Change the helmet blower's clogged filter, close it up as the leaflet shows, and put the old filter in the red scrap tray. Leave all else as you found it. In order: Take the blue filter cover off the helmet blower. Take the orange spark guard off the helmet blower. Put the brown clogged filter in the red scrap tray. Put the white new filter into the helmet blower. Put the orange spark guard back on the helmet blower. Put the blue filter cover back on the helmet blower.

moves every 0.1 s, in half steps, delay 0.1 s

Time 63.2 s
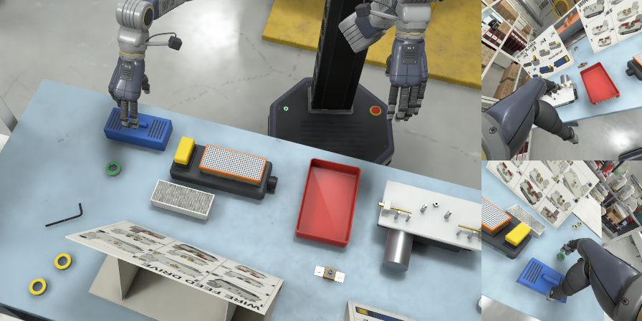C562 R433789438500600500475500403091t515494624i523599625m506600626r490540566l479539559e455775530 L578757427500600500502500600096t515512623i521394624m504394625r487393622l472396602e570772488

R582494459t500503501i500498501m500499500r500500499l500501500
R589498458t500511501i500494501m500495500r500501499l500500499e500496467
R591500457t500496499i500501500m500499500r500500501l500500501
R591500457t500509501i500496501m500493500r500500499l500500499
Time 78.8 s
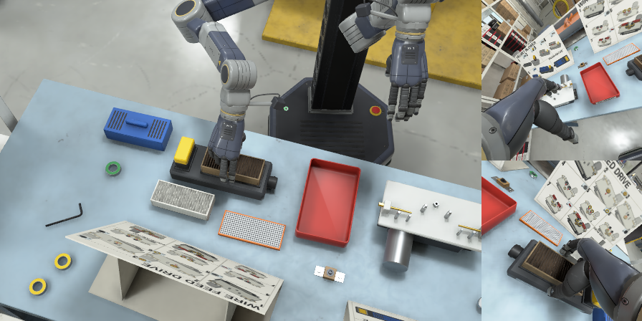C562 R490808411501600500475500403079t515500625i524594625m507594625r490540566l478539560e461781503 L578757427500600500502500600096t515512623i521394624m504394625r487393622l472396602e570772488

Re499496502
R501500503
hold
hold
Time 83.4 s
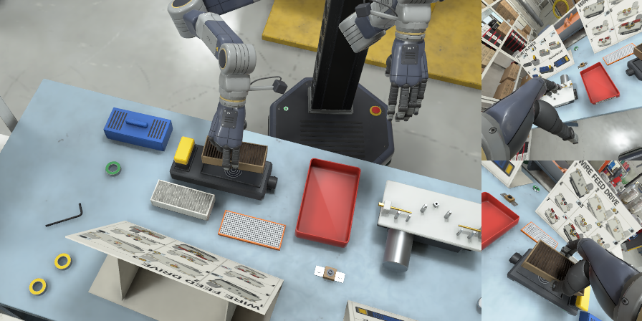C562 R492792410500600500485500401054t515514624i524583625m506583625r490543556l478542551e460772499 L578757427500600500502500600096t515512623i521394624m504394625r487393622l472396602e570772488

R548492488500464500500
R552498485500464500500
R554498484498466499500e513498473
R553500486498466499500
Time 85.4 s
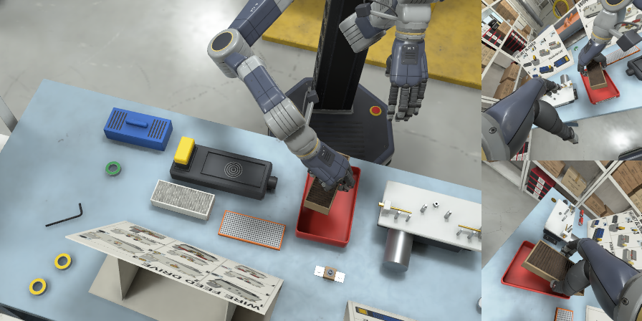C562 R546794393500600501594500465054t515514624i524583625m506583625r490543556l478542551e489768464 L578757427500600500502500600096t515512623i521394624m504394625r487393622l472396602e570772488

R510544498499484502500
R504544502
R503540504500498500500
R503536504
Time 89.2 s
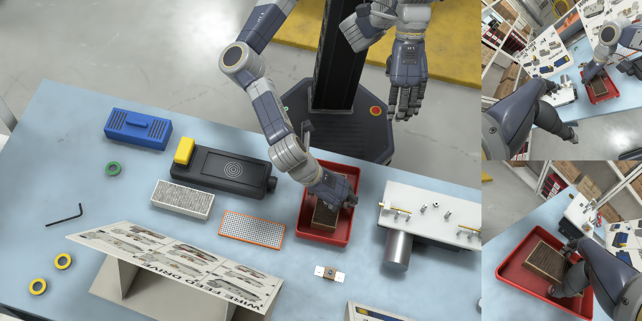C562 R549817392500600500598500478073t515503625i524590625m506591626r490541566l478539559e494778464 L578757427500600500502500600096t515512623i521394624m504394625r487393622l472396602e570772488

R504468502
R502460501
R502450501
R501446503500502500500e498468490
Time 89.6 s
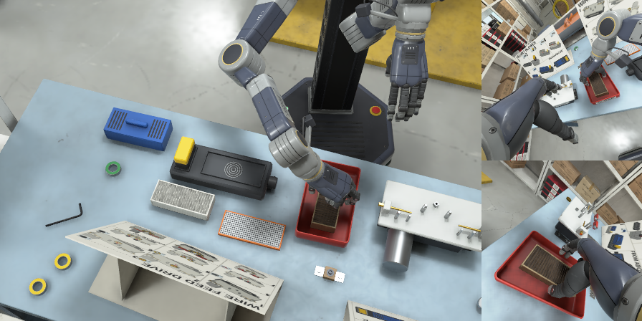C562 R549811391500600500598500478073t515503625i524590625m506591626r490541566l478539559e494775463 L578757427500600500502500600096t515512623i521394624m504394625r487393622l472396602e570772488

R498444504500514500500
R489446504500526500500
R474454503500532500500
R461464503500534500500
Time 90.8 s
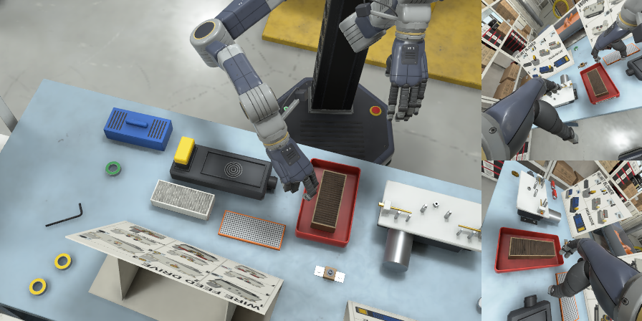C562 R525794392500600500565500424073t515503625i524590625m506591626r490541566l478539559e476770475 L578757427500600500502500600096t515512623i521394624m504394625r487393622l472396602e570772488

R447494499500534500500
R449494500500534500500
R448496502500534500500
R446496501499534502500
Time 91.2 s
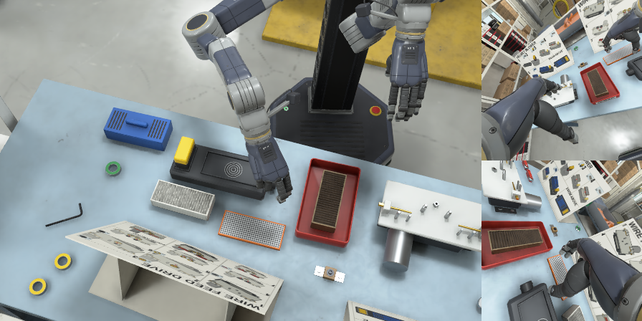C562 R512793391501600501543500410073t515503625i524590625m506591626r490541566l478539559e471769480 L578757427500600500502500600096t515512623i521394624m504394625r487393622l472396602e570772488

R445498500499534502500e485490517
R445498500500534500500
R445496503500534500500
R446494505499534502500
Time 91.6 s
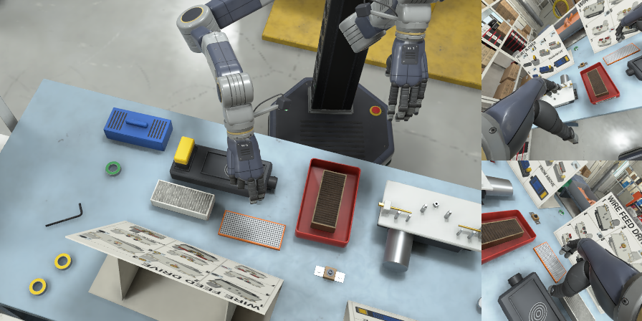C562 R500793391501600500517500402073t515503625i524590625m506591626r490541566l478539559e467768484 L578757427500600500502500600096t515512623i521394624m504394625r487393622l472396602e570772488

R450494503499534502500
R449496500500534500500
R450498498500534500500e496486503
R449498500500534500500
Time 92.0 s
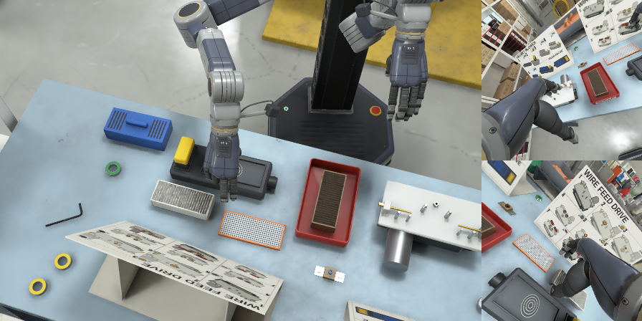C562 R487792391501600500491500400073t515503625i524590625m506591626r490541566l478539559e465767487 L578757427500600500502500600096t515512623i521394624m504394625r487393622l472396602e570772488

R448496502499524502500
R448496502501514503500
R449496500
R449496500
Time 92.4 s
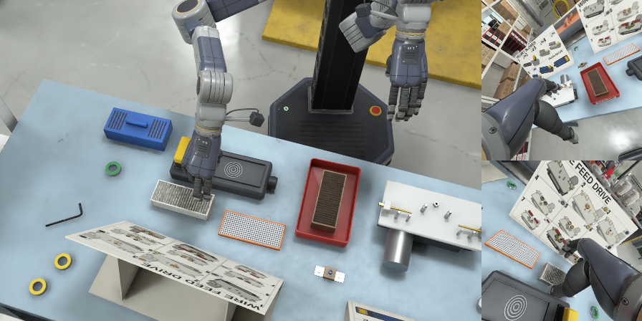C562 R475792390500600500472500404073t515503625i524590625m506591626r490541566l478539559e464765488 L578757427500600500502500600096t515512623i521394624m504394625r487393622l472396602e570772488

R449500500
R453506502e495498506
R461520503
R469530505
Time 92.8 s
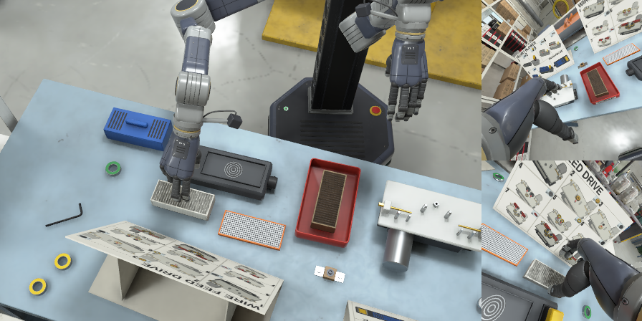C562 R464793390500600501472501404073t515503625i524590625m506591626r490541566l478539559e463765489 L578757427500600500502500600096t515512623i521394624m504394625r487393622l472396602e570772488

R481536507
R493538505
R500534504
R502530505
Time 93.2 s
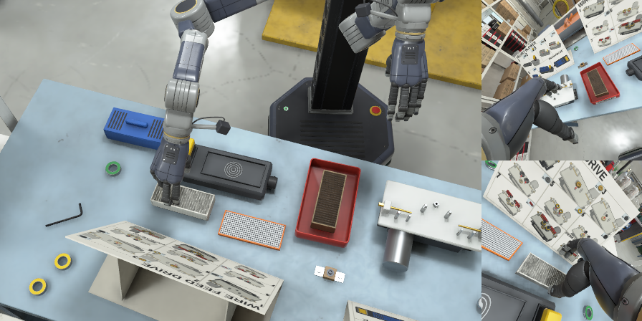C562 R459801390500600500472500404073t515503625i524590625m506591626r490541566l478539559e463769491 L578757427500600500502500600096t515512623i521394624m504394625r487393622l472396602e570772488

R502526505
R502524505
R502518505
R501512503
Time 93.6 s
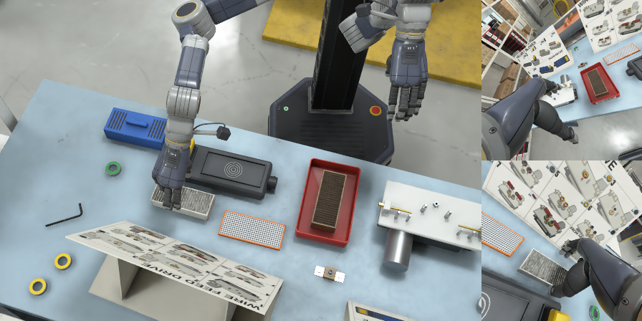C562 R458807391500600500472500404073t515503625i524590625m506591626r490541566l478539559e463773493 L578757427500600500502500600096t515512623i521394624m504394625r487393622l472396602e570772488

R502506501e501498498
R502502501
hold
R502500501
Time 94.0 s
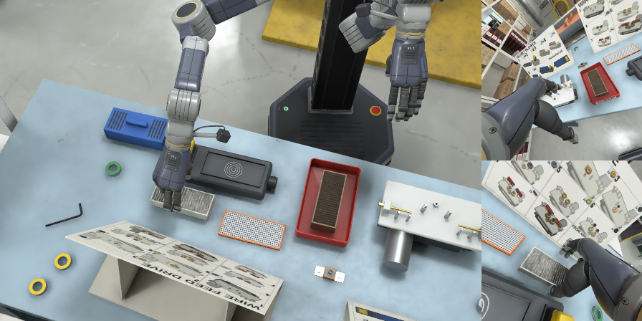C562 R458810391500600500472500404073t515503625i524590625m506591626r490541566l478539559e463773493 L578757427500600500502500600096t515512623i521394624m504394625r487393622l472396602e570772488

hold
hold
R503500504
R503504504t500505500i500497500m500497499r500500499
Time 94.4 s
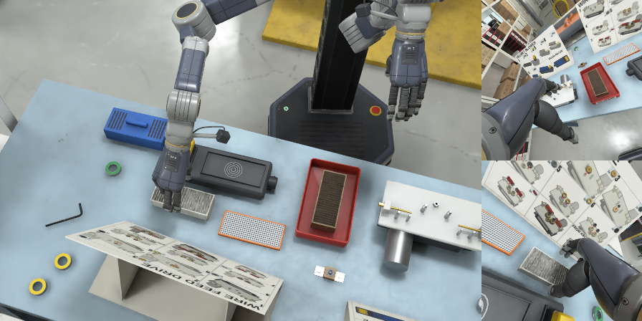C562 R458810391500600500472500404073t515503625i524590625m506591626r490541566l478539559e463773493 L578757427500600500502500600096t515512623i521394624m504394625r487393622l472396602e570772488

R501508503t500502500i500498500m500498500r500499500
R501514503t500507500i500496500m500496500
R504518502t500499500i500501500m500501500r500500501
R504522502i500501500m500501500
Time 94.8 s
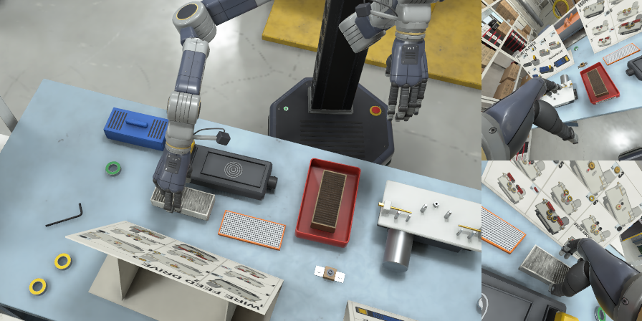C562 R458813391500600500472500404065t516508625i524587625m506587625r490540566l478539559e463775493 L578757427500600500502500600096t515512623i521394624m504394625r487393622l472396602e570772488

R504520502
R501518503
R501516503
R501512503
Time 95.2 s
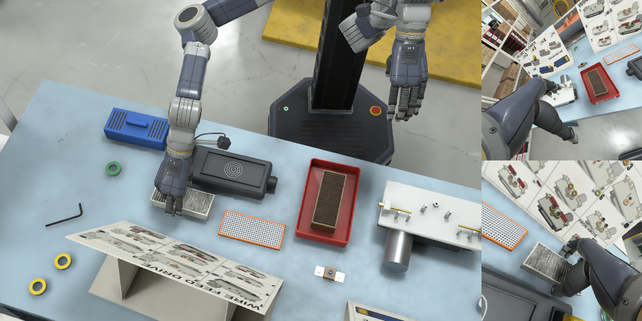C562 R458818391500600500472500404069t515505625i524589625m506589625r490540566l478539559e464778494 L578757427500600500502500600096t515512623i521394624m504394625r487393622l472396602e570772488

R501508503
R502504501
hold
R504498502
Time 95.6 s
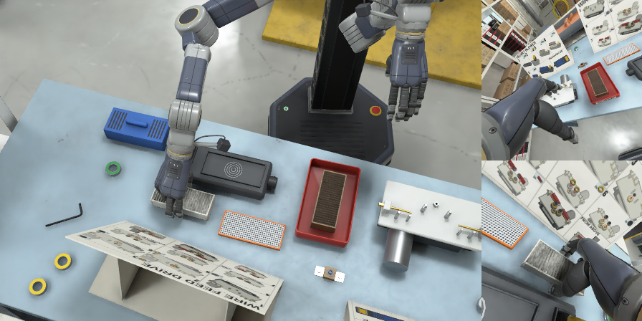C562 R458820391500600500472500404069t515505625i524589625m506589625r490540566l478539559e465779494 L578757427500600500502500600096t515512623i521394624m504394625r487393622l472396602e570772488

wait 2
Rt500503500i500496500m500496500
Rt500504500i500495500m500495500
Ri500495500m500495500
Rt500504500i500495500m500495500
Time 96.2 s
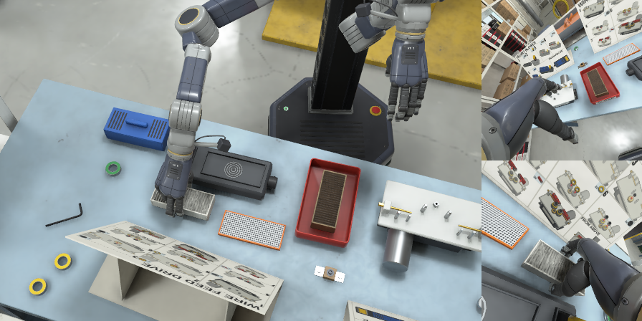C562 R458820391500600500472500404062t515508625i524584625m506585625r490540566l478539559e465779494 L578757427500600500502500600096t515512623i521394624m504394625r487393622l472396602e570772488

Rt500504500i500495500m500495500
Ri500495500m500495500
Rt500505500i500498500m500498500r500500499
Rt500514499i499495500m500495499r500500497l501501498
Rt501523497i499491499m500491498
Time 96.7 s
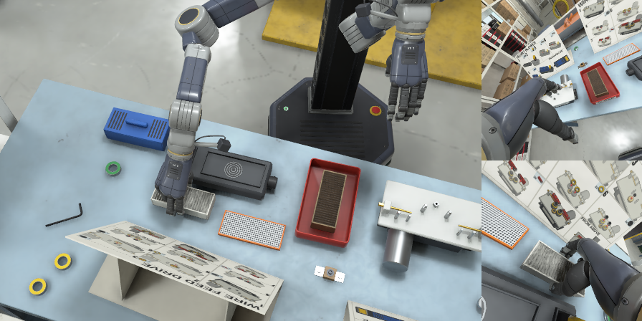C562 R458820391500600500472500404057t515509625i524581626m506581626r490540566l478539559e465779494 L578757427500600500502500600096t515512623i521394624m504394625r487393622l472396602e570772488

Rt501524497i499489499m500490498r500500497l501501497
Rt501524496i499487498m500487497r500500497
Rt501524496l500500498
Ri499487498r500500497l500500498
Rl500500498
Rt502525496r500500497l500501498
hold
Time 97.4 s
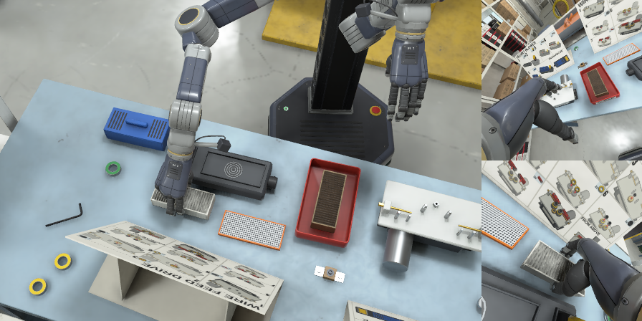C562 R458820391500600500472500404054t515511624i524580625m507581625r491540560l479540554e465779494 L578757427500600500502500600096t515512623i521394624m504394625r487393622l472396602e570772488

R502492501r499501498l500501498
R504486502
R504476502
R504468502r500501499l500501499e495482496
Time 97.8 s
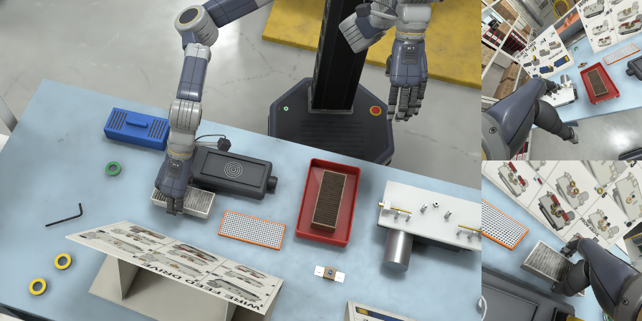C562 R459818391500600500472500404054t515511624i524580625m507581625r490541557l478541552e464778494 L578757427500600500502500600096t515512623i521394624m504394625r487393622l472396602e570772488

R503460504
R500452504
R500442500r500501499
R502434501
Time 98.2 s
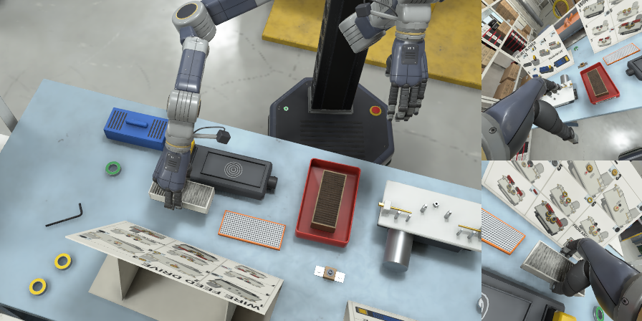C562 R458809391500600500471500404054t515511624i524580625m507581625r490542556l478542551e463774493 L578757427500600500502500600096t515512623i521394624m504394625r487393622l472396602e570772488

R505428504e495460491
R510428507
R528444520500498500500
R549464532
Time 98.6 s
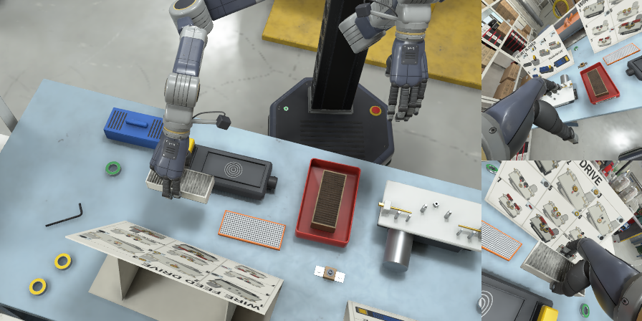C562 R460794392500600500472500404054t515511624i524580625m507581625r490542556l478542551e462766492 L578757427500600500502500600096t515512623i521394624m504394625r487393622l472396602e570772488

R560480537500498500500
R566492538e493504519
R567498536501498498500
R561498534
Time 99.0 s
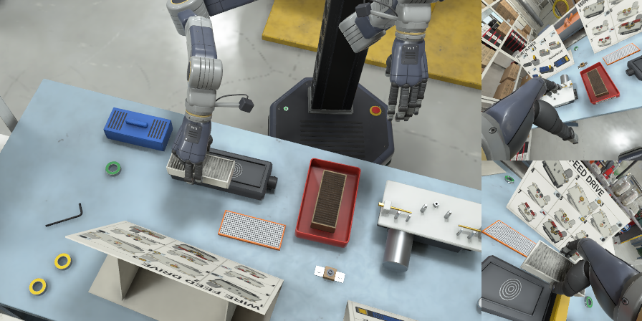C562 R473791399500600500473500404054t515511624i524580625m507581625r490542556l478542551e460766496 L578757427500600500502500600096t515512623i521394624m504394625r487393622l472396602e570772488

R555500533500498500500
R552500530
R547506527500498500500e498502504
R540514523
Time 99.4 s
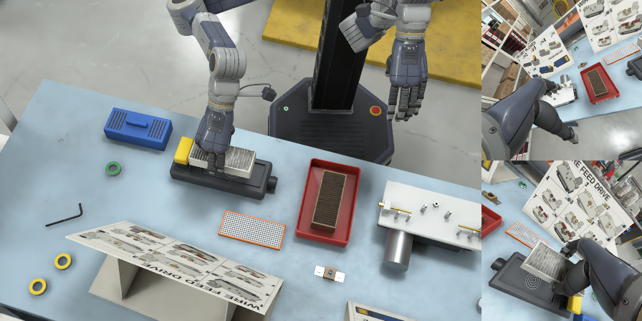C562 R485792406500600499474499403054t515511624i524580625m507581625r490542556l478542551e460769498 L578757427500600500502500600096t515512623i521394624m504394625r487393622l472396602e570772488

R527522517
R516530512
R508530506
R505528504
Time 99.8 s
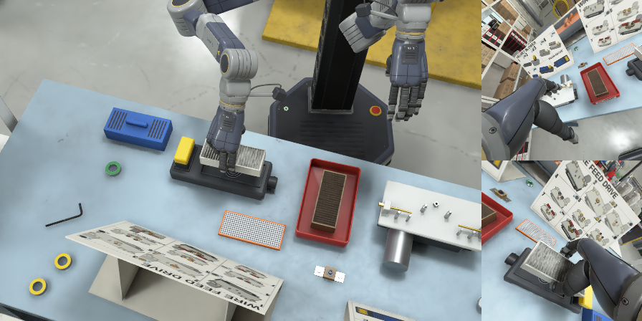C562 R490798409500600500475500403054t515511624i524580625m507581625r490542556l478542551e459772500 L578757427500600500502500600096t515512623i521394624m504394625r487393622l472396602e570772488

R503524504
R502520501
R502518501
R501514503
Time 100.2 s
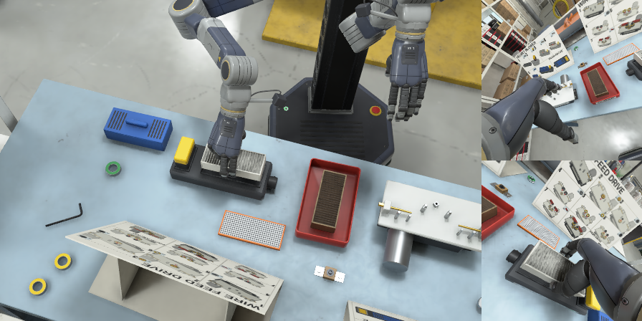C562 R490803409500600500475500403054t515511624i524580625m507581625r490542556l478542551e460775501 L578757427500600500502500600096t515512623i521394624m504394625r487393622l472396602e570772488

R503508504
R503504504t503525496
R503502504
hold
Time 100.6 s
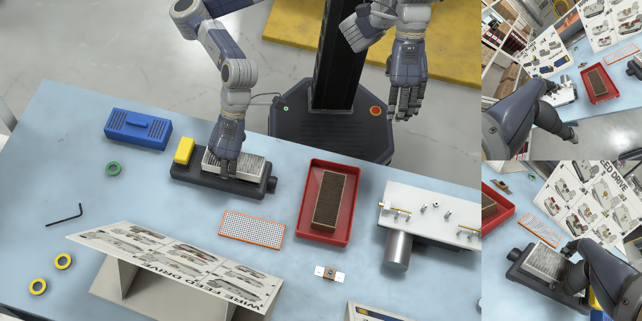C562 R490806410500600500475500403054t516511624i524580625m507580625r490542556l478542551e460777502 L578757427500600500502500600096t515512623i521394624m504394625r487393622l472396602e570772488

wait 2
R501498503
R501502503e498494499
R501504503502498501500
R499504502
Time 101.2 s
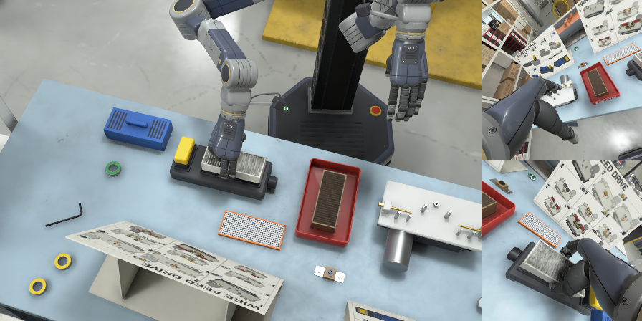C562 R490806410500600500475500403054t517511624i524580625m507580625r490542556l478542551e460777502 L578757427500600500502500600096t515512623i521394624m504394625r487393622l472396602e570772488

R501502503
R501502503
hold
hold
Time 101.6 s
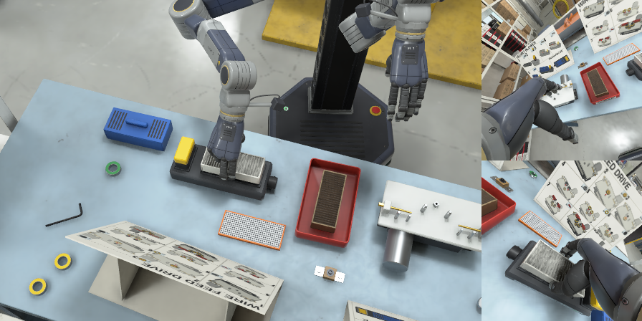C562 R489807410500600501476501403054t517511624i524580625m507580625r490542556l478542551e460777502 L578757427500600500502500600096t515512623i521394624m504394625r487393622l472396602e570772488

hold
R503498504t500525496m499488497
R503500504
R503502504499500502500
R504502502
R504502502
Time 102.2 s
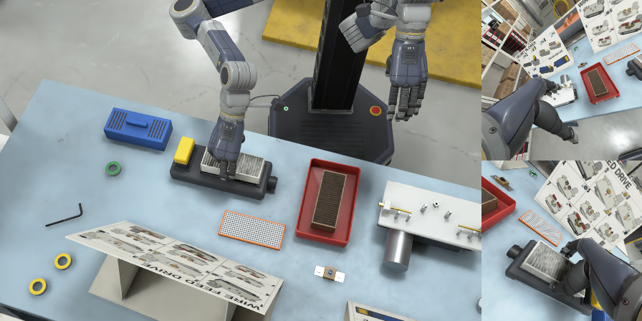C562 R489808410499600500476500403054t516511624i524580625m506580625r490542556l478542551e460777503 L578757427500600500502500600096t515512623i521394624m504394625r487393622l472396602e570772488

R503504504
hold
R501500503
R501502503
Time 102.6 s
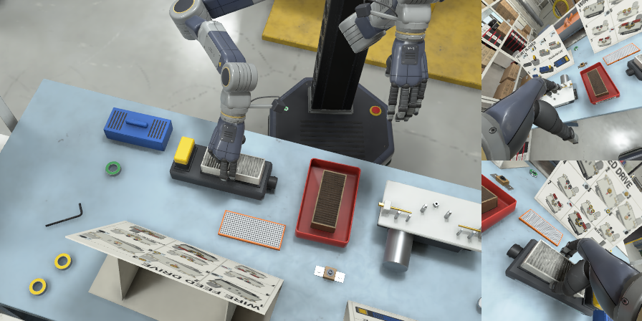C562 R489809410499600500476500403054t516511624i524580625m506580625r490542556l478542551e460778503 L578757427500600500502500600096t515512623i521394624m504394625r487393622l472396602e570772488

R500502504
hold
R501498503
hold
hold
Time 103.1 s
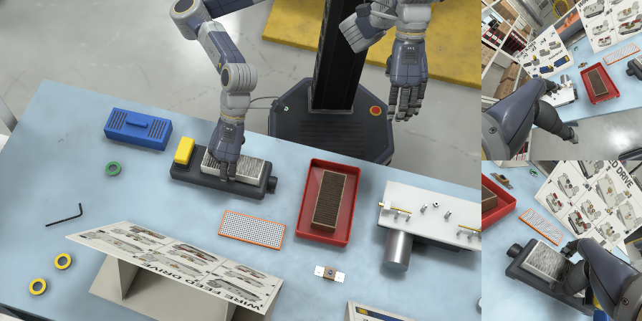C562 R489810410499600500476500403054t516511624i524580625m506580625r490542556l478542551e460779503 L578757427500600500502500600096t515512623i521394624m504394625r487393622l472396602e570772488

R501500503
R501502503
R501502503
R501504503
R501506503
R501508503
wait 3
R501504503
R503502504t499525496
R503500504
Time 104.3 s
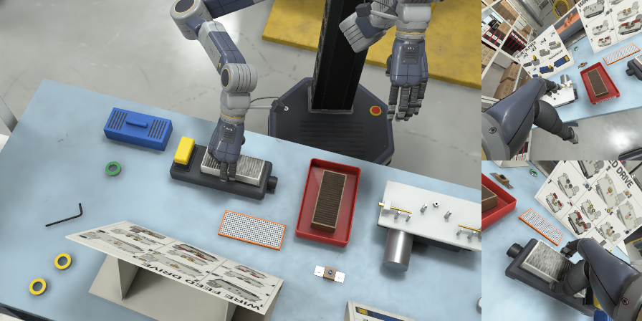C562 R489810410499600500476500403054t516511624i524580625m506580625r490542556l478542551e460779503 L578757427500600500502500600096t515512623i521394624m504394625r487393622l472396602e570772488

R501498503
R502496501
R504494502
hold
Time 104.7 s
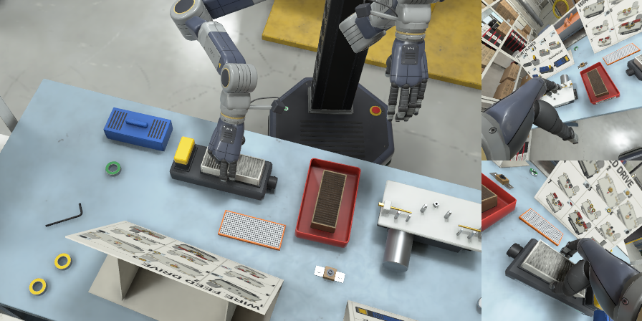C562 R489810410499600501476500403054t516511624i524580625m506580625r490542556l478542551e460779503 L578757427500600500502500600096t515512623i521394624m504394625r487393622l472396602e570772488

R504494502
R504494502
hold
hold
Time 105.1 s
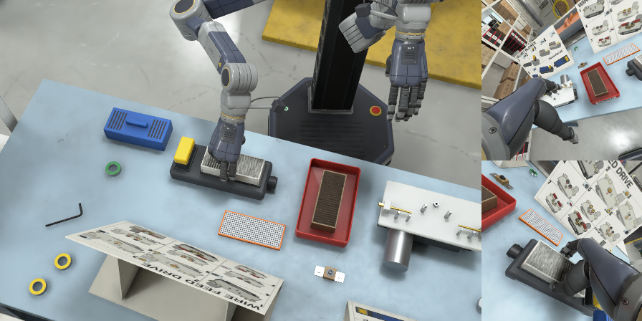C562 R489809410499600500476500403054t515511624i524580625m506580625r490542556l478542551e460779503 L578757427500600500502500600096t515512623i521394624m504394625r487393622l472396602e570772488

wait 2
R501500503
R501502503
R501502503
R501502503
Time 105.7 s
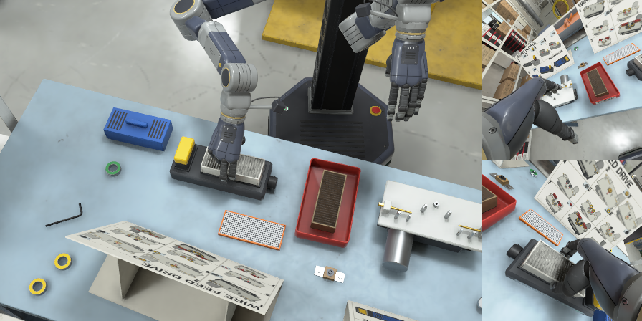C562 R489810410499600500476500403054t515511624i524580625m506580625r490542556l478542551e460779503 L578757427500600500502500600096t515512623i521394624m504394625r487393622l472396602e570772488

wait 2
R501502503t500512499i500494500m500494499
Rt500499500i500499500m500499500
Rt500499500i500501500m500501500
Rt500498500i500503500m500503500
Rt500497500i500504500m500504500
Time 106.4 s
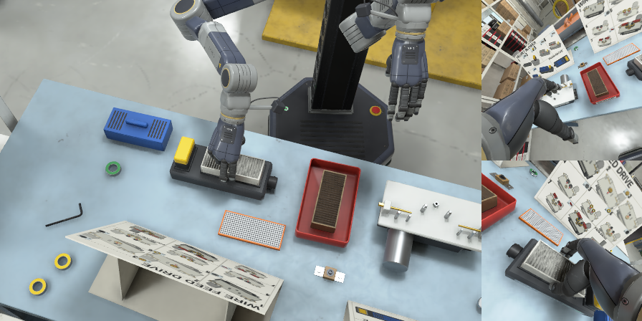C562 R489810410499600500476500403058t515509624i524581625m506582625r490542556l478542551e461779503 L578757427500600500502500600096t515512623i521394624m504394625r487393622l472396602e570772488

Rt500493500i500508500m500508500r500499502l500499501
Rt500491500i500510500m500510500r500497503l501498505
Rt500494500r500499506l500499503
Rr500499504l500498505
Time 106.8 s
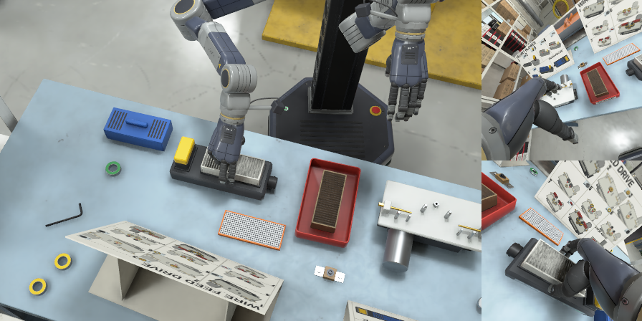C562 R489811410499600500476500403073t515502625i524590626m506590625r490541558l478541553e460779503 L578757427500600500502500600096t515512623i521394624m504394625r487393622l472396602e570772488

R502496501500502500500l500499504
Rr500500502l501499503
Rr500500502l501500502
Rr500500502
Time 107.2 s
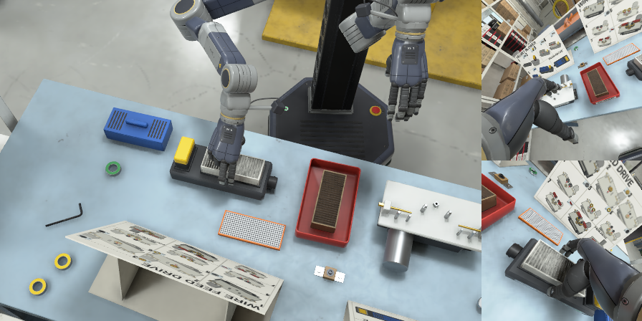C562 R489810410499600500475500403079t515499624i524594625m506594625r490540563l479539558e461779503 L578757427500600500502500600096t515512623i521394624m504394625r487393622l472396602e570772488

Rr500500502
Rr500500502
R504496502
R502490501
R501480503
R503470504
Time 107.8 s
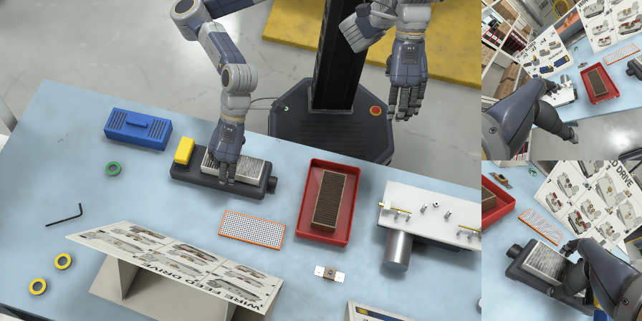C562 R489809410499600500475500403079t515499624i524594625m506594625r490540566l479539559e461779503 L578757427500600500502500600096t515512623i521394624m504394625r487393622l472396602e570772488

R503460504e495474493
R502452501
R507452486
R515460463
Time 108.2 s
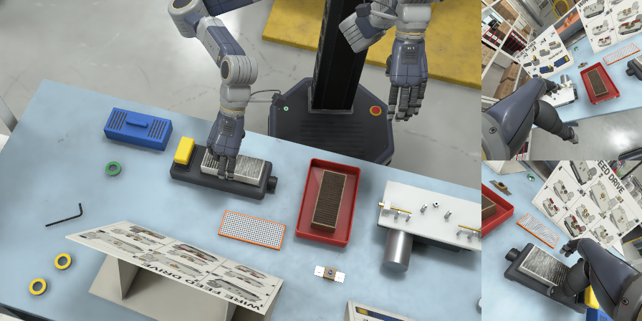C562 R489801410499600500475500403079t515499624i524594625m506594625r490540566l479539559e460774501 L578757427500600500502500600096t515512623i521394624m504394625r487393622l472396602e570772488

R521472441
R527488431e528476436
R530498428
R529500430498500499500
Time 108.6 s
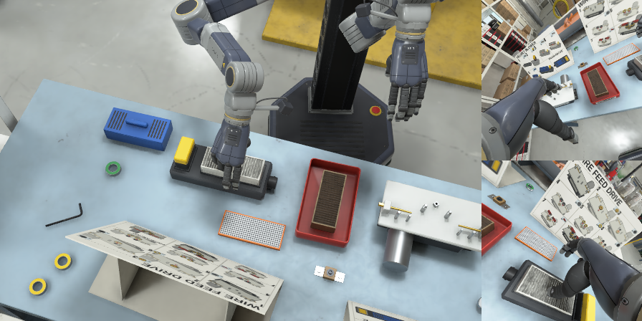C562 R493796398499600501475501403079t515499624i524594625m506594625r490540566l479539559e464768489 L578757427500600500502500600096t515512623i521394624m504394625r487393622l472396602e570772488

R527502433
R527504435
R521512441e539490455
R514524447
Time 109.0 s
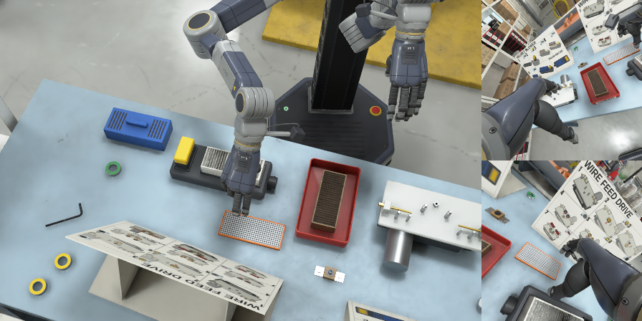C562 R499796382500600501475501403079t515499624i524594625m506594625r490540566l479539559e473766476 L578757427500600500502500600096t515512623i521394624m504394625r487393622l472396602e570772488

R509534462
R507544481498502499500
R504546495
R501544503
